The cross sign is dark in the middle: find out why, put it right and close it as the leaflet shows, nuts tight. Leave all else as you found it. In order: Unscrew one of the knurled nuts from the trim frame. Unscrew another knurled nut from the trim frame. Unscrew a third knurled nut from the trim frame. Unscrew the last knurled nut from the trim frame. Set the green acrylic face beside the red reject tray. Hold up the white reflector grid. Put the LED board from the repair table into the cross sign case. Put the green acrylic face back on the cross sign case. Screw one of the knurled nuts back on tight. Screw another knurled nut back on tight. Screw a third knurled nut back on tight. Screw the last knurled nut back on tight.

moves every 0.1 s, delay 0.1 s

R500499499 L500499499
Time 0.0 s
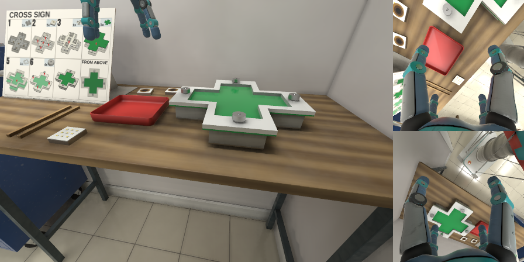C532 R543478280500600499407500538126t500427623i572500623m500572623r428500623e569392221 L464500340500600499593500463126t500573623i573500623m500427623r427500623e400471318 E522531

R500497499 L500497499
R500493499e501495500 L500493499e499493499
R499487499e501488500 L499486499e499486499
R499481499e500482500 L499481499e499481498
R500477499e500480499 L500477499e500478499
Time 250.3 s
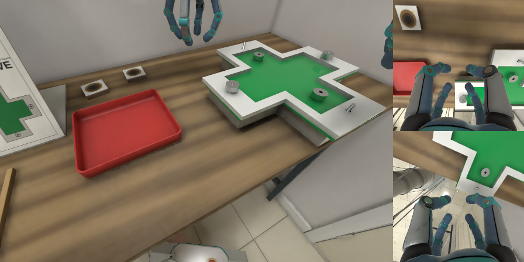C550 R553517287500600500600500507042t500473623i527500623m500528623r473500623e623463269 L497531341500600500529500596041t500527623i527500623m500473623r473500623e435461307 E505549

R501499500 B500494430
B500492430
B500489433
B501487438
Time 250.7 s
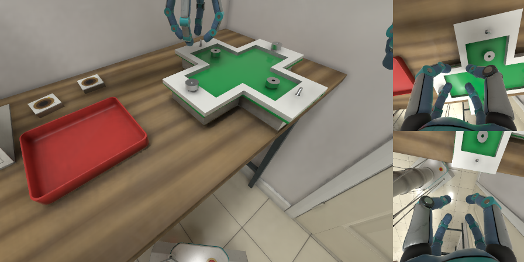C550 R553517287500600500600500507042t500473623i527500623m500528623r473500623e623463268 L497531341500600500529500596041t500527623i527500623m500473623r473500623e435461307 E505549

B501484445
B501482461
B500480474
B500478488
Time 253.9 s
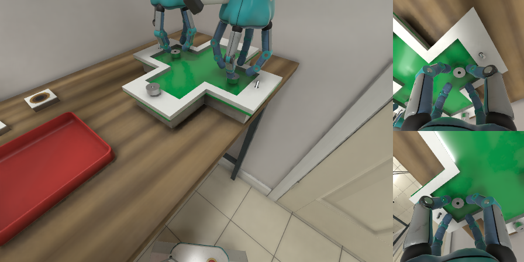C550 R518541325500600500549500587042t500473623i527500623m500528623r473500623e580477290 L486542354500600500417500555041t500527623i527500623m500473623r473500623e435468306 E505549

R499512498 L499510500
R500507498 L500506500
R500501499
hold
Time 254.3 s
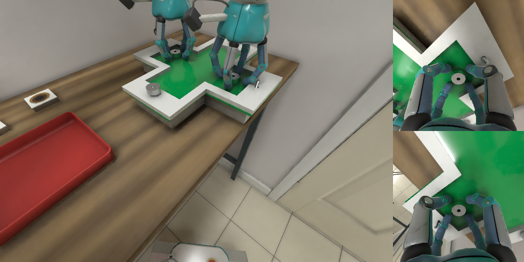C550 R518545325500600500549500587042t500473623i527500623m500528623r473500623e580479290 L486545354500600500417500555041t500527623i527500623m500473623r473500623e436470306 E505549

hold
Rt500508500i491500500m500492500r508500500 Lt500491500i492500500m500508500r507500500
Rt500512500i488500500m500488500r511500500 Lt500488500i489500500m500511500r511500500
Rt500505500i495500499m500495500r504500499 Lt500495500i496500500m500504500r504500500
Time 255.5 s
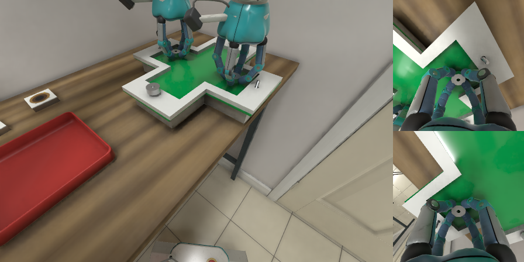C550 R518545325500600500549500587019t500484622i516500622m500516622r484500622e580479290 L486545354500600500417500555019t500516623i517500622m500483622r484500622e436470306 E505549

hold
Lt500490495i486500493r513500494
Lm500515492
hold
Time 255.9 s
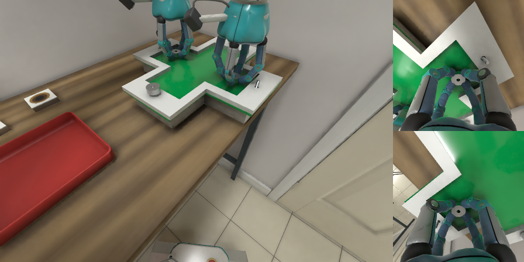C550 R518545325500600500549500587019t500484622i516500622m500517622r484500622e580479290 L486545354500600500417500555019t500516622i517500622m500483622r484500622e436470306 E505549

R500493499500495500500 L500493499500497500500i485500493m500516492r514500493
R500483499500488500500 L500485499500492500500t500489495
R502476498501479500500 L498478501500485500500t500489494i485500492
R506475494501469500500 L495475502500478500500i484500491m500517491r515500492
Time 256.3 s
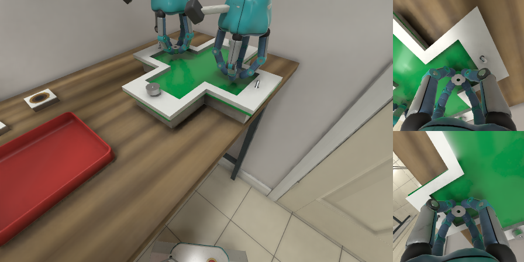C550 R518539325500600500533500594019t500484622i516500622m500517622r484500622e581476290 L486540355500600500411500545019t500516622i516500622m500483622r484500622e435467306 E505549

R510480491500462500500 L490479506500471500500
R514487489500457500500 L485485510500465500500t500488494r516500492
R516493487500457500500 L482492511500464500500m500518491
R516495488500460500500 L482494511500467500500
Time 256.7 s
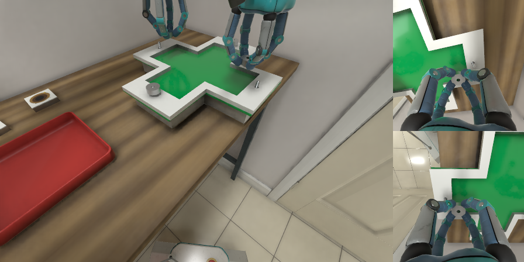C550 R524534321500600500473500596019t500484622i516500622m500517622r484500622e589471289 L480534359500600500400500498019t500516622i516500622m500483622r484500622e432463307 E505549

R513496489500467500500 L485495509500473500500
R510496491500475500500 L489496507500479500500
R506497494500484500500 L493498504500487500500
L497499502500494500500
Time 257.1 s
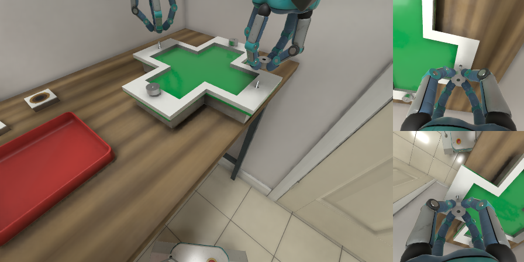C550 R528533317499600500439500579019t500484622i516500622m500517622r484500622e594470287 L475533362500600500406500467018t500516622i516500622m500484622r484500622e431463307 E505549

L499498500
R500499499500500499500 L500498499
hold
hold
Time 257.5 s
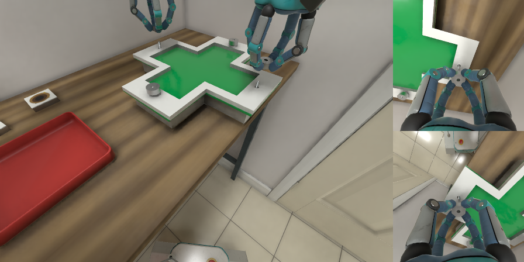C550 R528533317500600500438500578019t500484622i516500622m500517622r484500622e594470288 L475533363500600500406500466018t500516622i516500622m500484622r484500622e431463307 E505549

R500503499 L499503498
R500508498 L498508498
R500509498 L498509499
R500506499 L499506499
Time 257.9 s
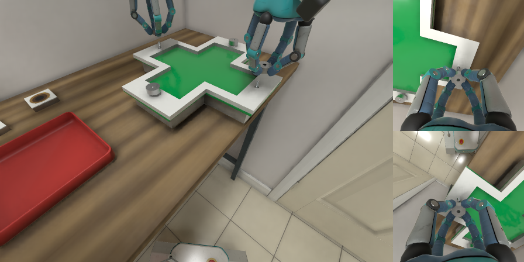C550 R528536317500600500438500578019t500484622i516500622m500517622r484500622e594471287 L474536362500600500406500466018t500516622i516500622m500484622r484500622e431465307 E505549

R500505499 L500504499
R500504499 L500503499
R500503499 L500504499
R500503499 L500504499
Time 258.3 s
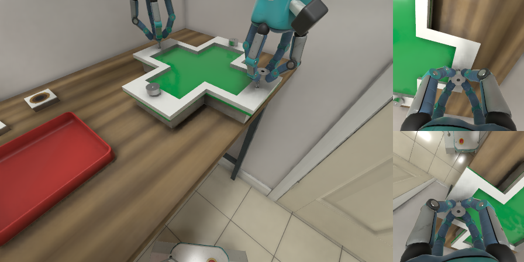C550 R529538317500600500438500578019t500484622i516500622m500517622r484500622e593473287 L474538362500600500406500466018t500516622i516500622m500484622r484500622e431466307 E505549

R500504499 L500504499
R500504499 L500503499
hold
Rt500510495i484501492r518501490 L500503499
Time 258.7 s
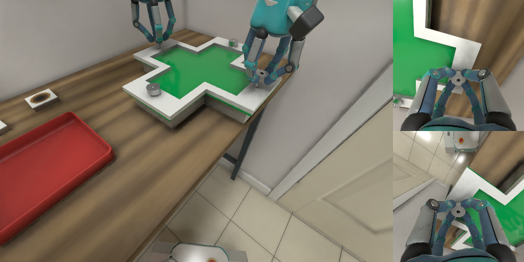C550 R529539317500600500438500578019t500484622i516500622m500516622r484500622e593473288 L474539363500600500406500466018t500516622i516500622m500484622r484500622e431467307 E505549

hold
R500503499500500500500
R500502499 L500502499
R500498499 L500498499
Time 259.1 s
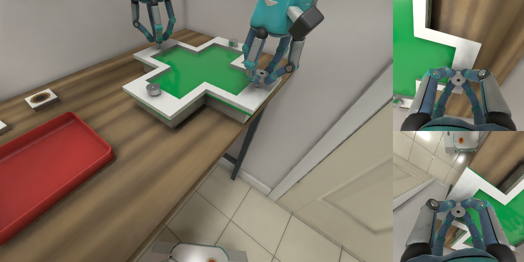C550 R528539317500600500438500578019t500484622i516500622m500516622r484500622e593473288 L474539363500600500406500466018t500516622i516500622m500484622r484500622e431467307 E505549

R500494499500502500500 L500494499500503500500
R500491499500513500500 L500491499500513500500
R500490499500525500500 L500490498500524500500
R500491499500534500500 L500491498500534500500
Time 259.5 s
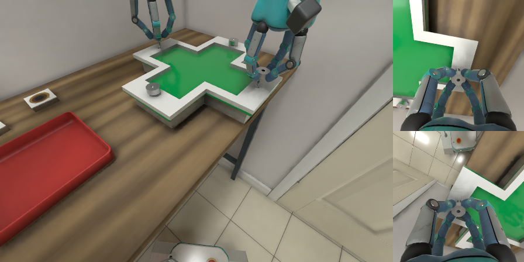C550 R529537317500600500454500589019t500484622i516500622m500516622r484500622e594472287 L474537362500600500401500484018t500516622i516500622m500484622r484500622e430466307 E505549

R500492499500539500500 L499493499500540500500
R500492499499542500500 L499493500501542500500
R500492499499543500500 L500493499501542500500
R500493499500541500500 L500493499500540500500
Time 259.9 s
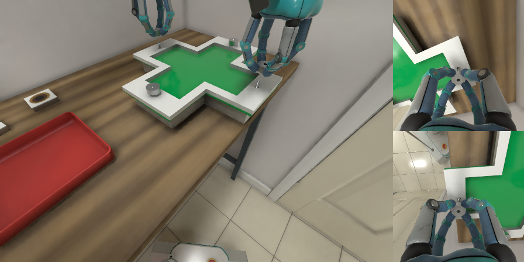C550 R528534317500600500513500599019t500484622i516500622m500516622r484500622e594472287 L474535362500600500410500543018t500516622i516500622m500484622r484500622e429465307 E505549

R500494499500535500500 L500494499500535500500
R500496499500521500500 L500496499500522500500
R500497499500508500500 L500497499
hold
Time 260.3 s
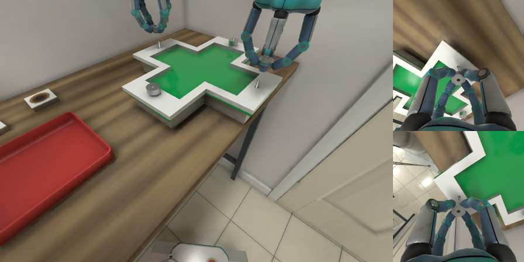C550 R529533317500600500545500589019t500484622i516500622m500516622r484500622e594472287 L474533362500600500429500571018t500516622i516500622m500484622r484500622e429464307 E505549

hold
hold
R500504500 L500503499
R500508500 L500507500
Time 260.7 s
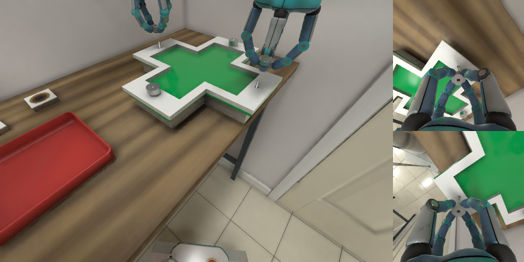C550 R529533317500600500545500589019t500484622i516500622m500516622r484500622e594472287 L474534362500600500429500571018t500516622i516500622m500484622r484500622e429465307 E505549

R499509500 L500508500
R499507500 L500506500
R500506499 L500505499
R500505499 L500504499
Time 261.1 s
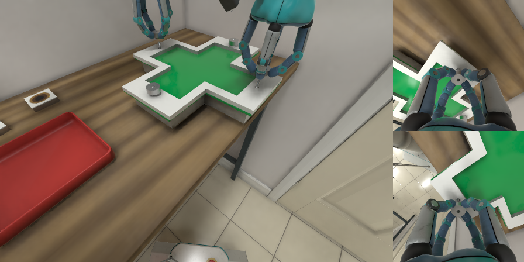C550 R528537317500600500545500589019t500484622i516500622m500516622r484500622e594474287 L474537363500600500429500570018t500516622i516500622m500484622r484500622e431467307 E505549

R500504499 L501503499
R500504499 L500503499
R500504499 L500504499
R500503499 L500503499
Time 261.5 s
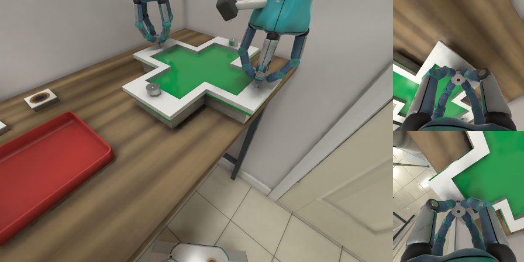C550 R528539317500600500545500589019t500484622i516500622m500516622r484500622e593476287 L475539363500600500429500571018t500516622i516500622m500484622r484500622e431468307 E505549

R500503499 L499503499
R500503499500500500500
L499499499
hold
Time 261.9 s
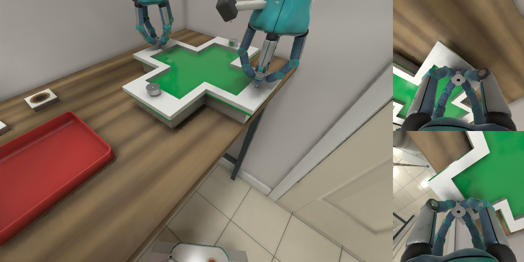C550 R528539317500600500545500589019t500484622i516500622m500516622r484500622e593476287 L475540363500600500429500571018t500516622i516500622m500484622r484500622e431469307 E505549

Li485500493m500518490r516500491
hold
hold
R500501499
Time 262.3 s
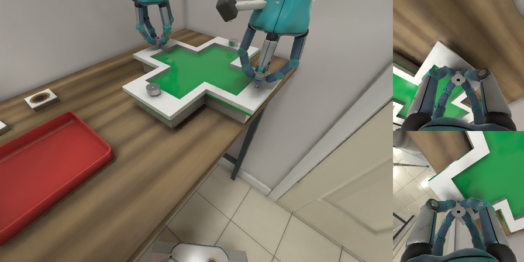C550 R528539317500600500545500589019t500484622i516500622m500516622r484500622e593476287 L475540363500600500429500571018t500516622i516500622m500484622r484500622e431469307 E505549

hold
R501501499
R500500498
R499500498
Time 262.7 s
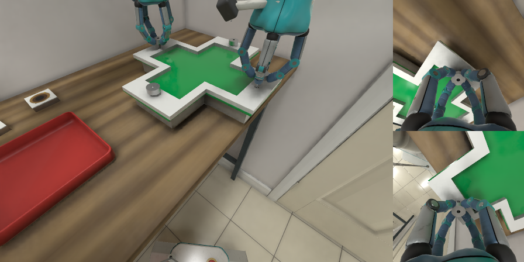C550 R529539317500600500545500589019t500484622i516500622m500516622r484500622e594475287 L475540363500600500429500571018t500516622i516500622m500484622r484500622e431469307 E505549

R499499498
R499498500
R499499500
Ri483501491m499484491
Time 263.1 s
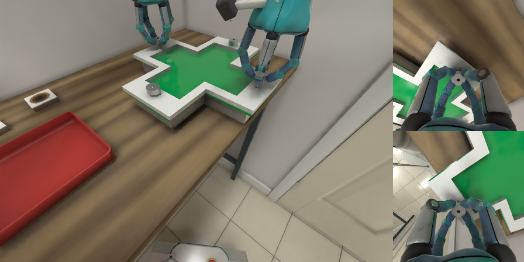C550 R528539317500600500545500589019t500484622i516500622m500516622r484500622e593475287 L474540363500600500429500571018t500516622i516500622m500484622r484500622e431469307 E505549

R500498499
R500499500
R500501500
R500502499
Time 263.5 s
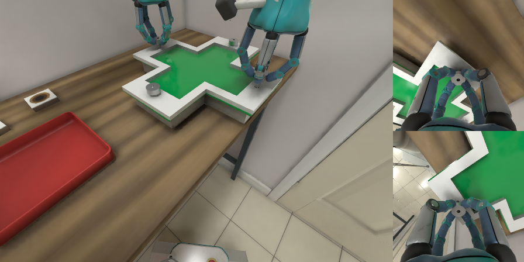C550 R528539318500600500545500589019t500484622i516500622m500516622r484500622e593475287 L474540363500600500429500571018t500516622i516500622m500484622r484500622e431469307 E505549

R500502499
hold
R501501499
R503500499 Li484500492r516500492
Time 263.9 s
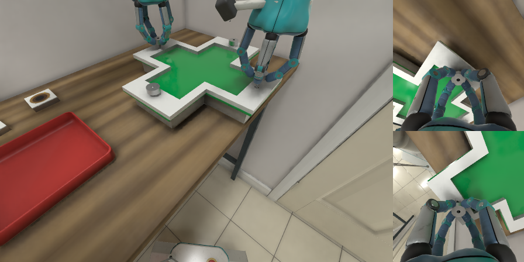C550 R528539318500600500545500589019t500484622i516500622m500516622r484500622e593476287 L474540363500600500429500571018t500516622i516500622m500484622r484500622e431469307 E505549

hold
R502500498
R501499497
R501500497
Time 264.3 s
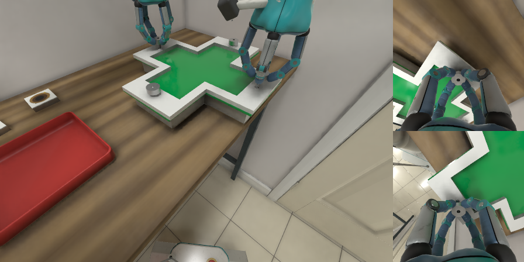C550 R529539317500600500545500589019t500484622i516500622m500516622r484500622e594475287 L474540363500600500429500571018t500516622i516500622m500484622r484500622e431469307 E505549

R501501498
R500502498
hold
hold
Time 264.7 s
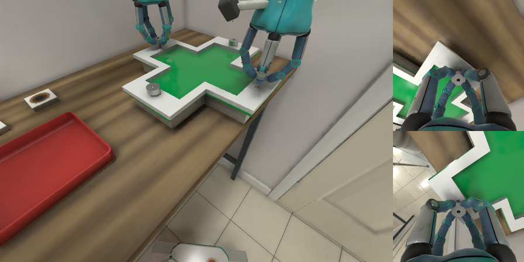C550 R529539317500600500545500589019t500484622i516500622m500516622r484500622e594475287 L474540363500600500429500571018t500516622i516500622m500484622r484500622e431469307 E505549

R499500498
R499500496
hold
R498499497
